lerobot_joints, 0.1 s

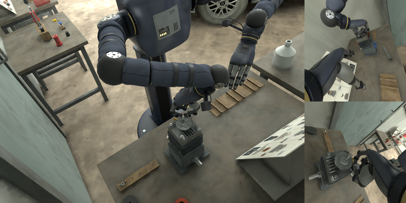R joints 103 24 -112 93 115 -107 -157, 451 -166 207, 0 0 -100, -74 -67 0, 5, tips 12 33 105, 25 61 108, 7 45 69, -10 41 62, -22 41 56. L joints 85 57 -87 126 84 -44 9, 440 75 248, 3 -19 -98, -47 87 -18, 96, tips 15 14 122, 21 -109 123, 4 -109 124, -13 -109 121, -28 -107 100. Torso joints 691. Base. Camera 896 -456 894, -63 25 -74, 52 84 -16
{"right_j1.pos": 102.6, "right_j2.pos": 24.4, "right_j3.pos": -112.5, "right_j4.pos": 93.0, "right_j5.pos": 114.8, "right_j6.pos": -106.9, "right_j7.pos": -157.5, "right_grip.pos": 6, "right_thumb_x.pos": 11.6, "right_thumb_y.pos": 32.5, "right_thumb_z.pos": 105.5, "right_index_x.pos": 24.8, "right_index_y.pos": 60.7, "right_index_z.pos": 108.3, "right_middle_x.pos": 6.7, "right_middle_y.pos": 44.9, "right_middle_z.pos": 69.4, "right_ring_x.pos": -10.2, "right_ring_y.pos": 41.0, "right_ring_z.pos": 62.2, "right_little_x.pos": -21.9, "right_little_y.pos": 40.7, "right_little_z.pos": 55.8, "left_j1.pos": 85.1, "left_j2.pos": 56.9, "left_j3.pos": -86.7, "left_j4.pos": 125.7, "left_j5.pos": 83.7, "left_j6.pos": -43.5, "left_j7.pos": 9.4, "left_grip.pos": 100, "left_thumb_x.pos": 15.3, "left_thumb_y.pos": 14.4, "left_thumb_z.pos": 121.7, "left_index_x.pos": 21.3, "left_index_y.pos": -108.5, "left_index_z.pos": 123.1, "left_middle_x.pos": 3.7, "left_middle_y.pos": -108.9, "left_middle_z.pos": 123.9, "left_ring_x.pos": -12.8, "left_ring_y.pos": -109.4, "left_ring_z.pos": 120.8, "left_little_x.pos": -27.9, "left_little_y.pos": -106.8, "left_little_z.pos": 100.0, "t1.pos": 691.0, "forward.pos": 0.0, "left.pos": 0.0, "turn_left.pos": 0.0}

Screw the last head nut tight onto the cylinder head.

{"right_j1.pos": 102.6, "right_j2.pos": 24.4, "right_j3.pos": -112.4, "right_j4.pos": 93.0, "right_j5.pos": 114.9, "right_j6.pos": -106.9, "right_j7.pos": -157.4, "right_grip.pos": 0, "right_thumb_x.pos": 8.2, "right_thumb_y.pos": 36.0, "right_thumb_z.pos": 105.5, "right_index_x.pos": 27.3, "right_index_y.pos": 55.7, "right_index_z.pos": 107.3, "right_middle_x.pos": 6.7, "right_middle_y.pos": 44.9, "right_middle_z.pos": 68.6, "right_ring_x.pos": -10.2, "right_ring_y.pos": 41.0, "right_ring_z.pos": 61.9, "right_little_x.pos": -21.8, "right_little_y.pos": 40.8, "right_little_z.pos": 55.9, "left_j1.pos": 85.0, "left_j2.pos": 56.9, "left_j3.pos": -86.7, "left_j4.pos": 125.7, "left_j5.pos": 83.7, "left_j6.pos": -43.5, "left_j7.pos": 9.4, "left_grip.pos": 100, "left_thumb_x.pos": 15.4, "left_thumb_y.pos": 14.5, "left_thumb_z.pos": 121.7, "left_index_x.pos": 21.4, "left_index_y.pos": -108.5, "left_index_z.pos": 123.2, "left_middle_x.pos": 3.7, "left_middle_y.pos": -108.9, "left_middle_z.pos": 123.8, "left_ring_x.pos": -12.8, "left_ring_y.pos": -109.6, "left_ring_z.pos": 120.7, "left_little_x.pos": -28.1, "left_little_y.pos": -107.2, "left_little_z.pos": 99.4, "t1.pos": 691.0, "forward.pos": 0.0, "left.pos": 0.0, "turn_left.pos": 0.0}
